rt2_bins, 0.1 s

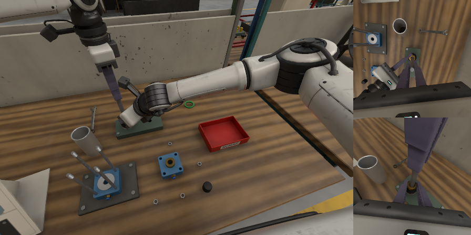R 560 101 75, 49 50 -71, 71 -71 0, 30. L 562 102 189, 0 0 -100, 94 33 0, 15. Base. Camera 148 -16 495, 66 -14 -74, -20 -98 0

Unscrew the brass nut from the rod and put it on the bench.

0 128 128 128 128 128 128 235 128 128 128 128 128 115 255 128 128 128
